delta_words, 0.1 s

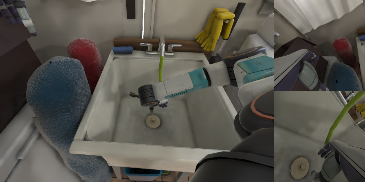R 103 572 431, 6 100 -5, 57 1 82, 53, tips 15 14 122, 21 81 123, 4 82 123, -13 82 119, -28 83 106. L -288 119 366, 0 100 0, 65 0 -76, 93, tips 15 10 122, 21 -103 119, 4 -105 123, -13 -106 119, -28 -102 98. Camera 716, 0 71 70, 100 0 0

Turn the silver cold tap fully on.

R right 15 up 47 away 12 ccw 4 open 1t500500500i500500500m500500500r500500500l500501500 L right 0
